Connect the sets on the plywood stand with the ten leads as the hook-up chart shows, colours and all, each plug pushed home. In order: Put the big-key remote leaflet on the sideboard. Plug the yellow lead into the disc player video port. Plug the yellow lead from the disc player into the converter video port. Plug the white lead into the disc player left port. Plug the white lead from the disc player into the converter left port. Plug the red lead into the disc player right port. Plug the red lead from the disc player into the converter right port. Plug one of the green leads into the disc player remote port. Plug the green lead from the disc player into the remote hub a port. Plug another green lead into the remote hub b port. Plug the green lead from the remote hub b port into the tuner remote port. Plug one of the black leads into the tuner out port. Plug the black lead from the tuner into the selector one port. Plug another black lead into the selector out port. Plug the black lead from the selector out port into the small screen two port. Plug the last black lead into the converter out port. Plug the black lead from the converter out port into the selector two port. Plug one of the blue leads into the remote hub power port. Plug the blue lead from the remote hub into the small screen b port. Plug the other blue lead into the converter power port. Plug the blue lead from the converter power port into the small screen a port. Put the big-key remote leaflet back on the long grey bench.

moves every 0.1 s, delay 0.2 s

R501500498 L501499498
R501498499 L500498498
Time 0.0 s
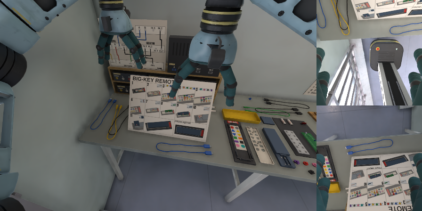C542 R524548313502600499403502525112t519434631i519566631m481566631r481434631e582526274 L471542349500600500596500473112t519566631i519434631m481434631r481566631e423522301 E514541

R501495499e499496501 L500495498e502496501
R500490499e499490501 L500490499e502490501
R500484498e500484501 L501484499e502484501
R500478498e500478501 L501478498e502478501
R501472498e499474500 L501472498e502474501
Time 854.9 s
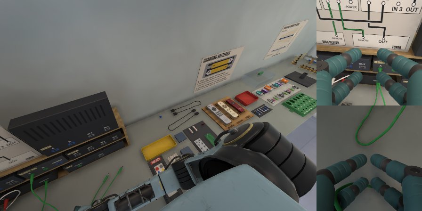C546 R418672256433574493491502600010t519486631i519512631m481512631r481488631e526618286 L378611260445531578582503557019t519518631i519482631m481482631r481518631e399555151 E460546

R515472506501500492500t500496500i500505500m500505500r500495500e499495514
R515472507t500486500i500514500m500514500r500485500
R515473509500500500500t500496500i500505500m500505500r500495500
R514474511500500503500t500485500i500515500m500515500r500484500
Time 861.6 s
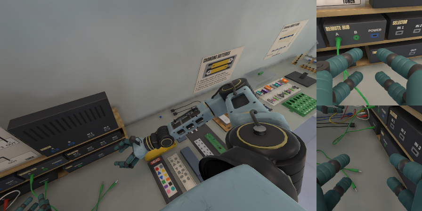C546 R458641310410536476475501597050t519468631i519534631m481533631r481467631e567571331 L398643265474531592597503526017t519517631i519484631m481483631r481516631e396573160 E460546

R526505523495498515500m500502500e502504498 L534534514499507500500
R525508522495498515500t500499500e502512496 L537535516499507500500
R524510520496498515500e499517495 L539536517498507499500
R523512519496498515500e494520496 L541536516498507499500
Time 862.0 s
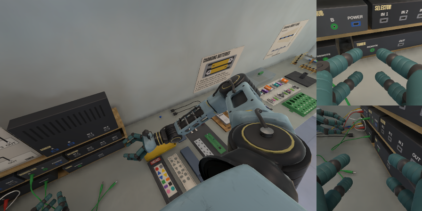C546 R465642318406520473473501596049t519467631i519533631m481533631r481468631e567571331 L408653270482531593598503518017t519517631i519484631m481483631r481516631e396583166 E460546

R522513518496498515500 L543535516498507500500
R520514516496499515500 L544535517498507500500e513532529
R519514514496499514500 L542534516498507500500
R515513510497500512500 L537530514
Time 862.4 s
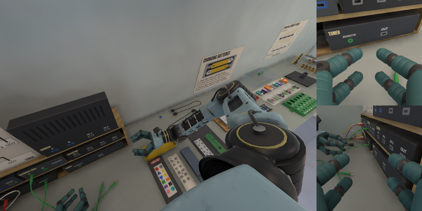C546 R472645324404503471471501596050t519467631i519533631m481533631r481467631e565577330 L422665275489533594599503511017t519517631i519484631m481483631r481516631e400594174 E460546

R511510507498500509500 L529523511499504500500
L518513506
hold
L503502500
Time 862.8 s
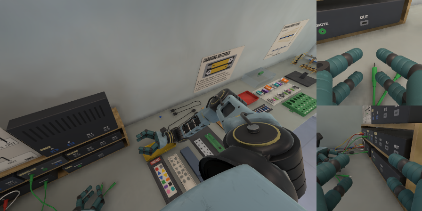C546 R476648327405491470470501595050t519467631i519533631m481533631r481467631e561584328 L432673279493534594600503506017t519517631i519484631m481483631r481516631e404601181 E460546

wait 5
R500499498
hold
hold
hold
hold
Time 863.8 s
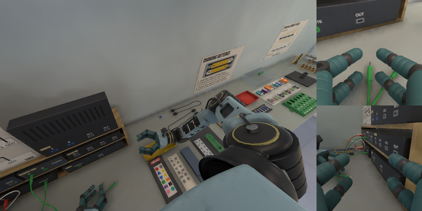C546 R476648327405491470470501595050t519467631i519533631m481533631r481467631e560584328 L432674280494534594600503505017t519517631i519484631m481483631r481516631e404601182 E460546

L501500501500501500500
L501501503501501500500t500499500m500501500
L501502505501502500500
L501504505t500499500i500501500r500499500
L501504504501502500500
L501505503501502499500
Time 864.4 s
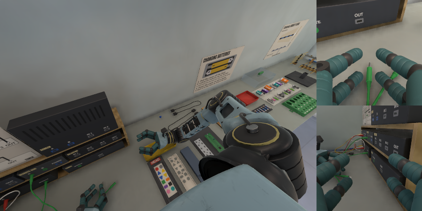C546 R476648327405491470470501595050t519467631i519533631m481533631r481467631e560584328 L433674281495534594600503504016t519516631i519484631m481484631r481516631e404602183 E460546

L501506502501502500500
L501507502
L501507501
L500506501
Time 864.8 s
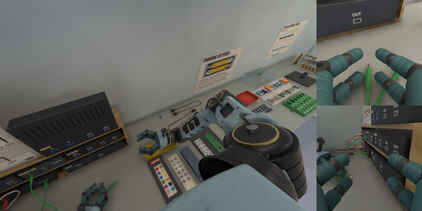C546 R476648327405491470470501595050t519467631i519533631m481533631r481467631e560584328 L433676282497533594600502502015t519516631i519484631m481484631r481516631e405603185 E460546

L500505500
hold
hold
hold
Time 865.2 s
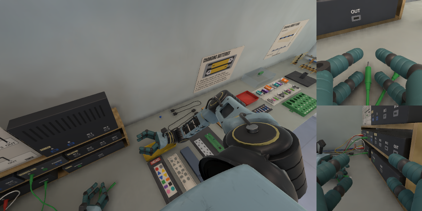C546 R476648327405491470470501595050t519467631i519533631m481533631r481467631e560584328 L433678283498533595600503502015t519516631i519484631m481484631r481516631e406604186 E460546

hold
L500500498
L499501498t500499500i500501500
Lt500495500i500505500m500504500r500496500
L499501498t500495500
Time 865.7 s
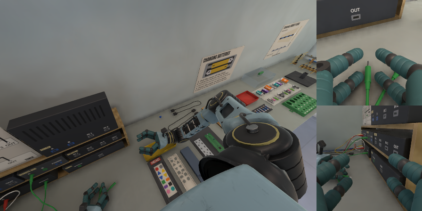C546 R476648327405491470470501595050t519467631i519533631m481533631r481467631e560584328 L433678283498533594600503502015t519516631i519484631m481484631r481516631e406604186 E460546

Lt500495500i500505500m500504500r500496500
Lt500495500i500505500m500504500r500495500
Lt500495500i500505500m500504500
Lt500495500i500505500m500499500r500500501
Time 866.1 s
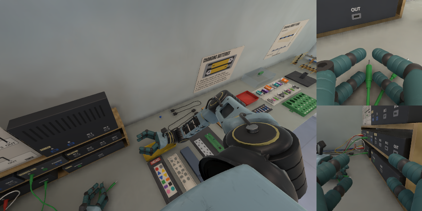C546 R476648327405491470470501595050t519467631i519533631m481533631r481467631e560584328 L433679283498533594600503502006t519511631i519489631m481488631r481512631e406604186 E460546

L500500499t500495500i500505500m500499500r500501500
Lt500494500i500506500
Lt500494499i500507499r500500499
Lt500495498i500507497m500505499r500494498
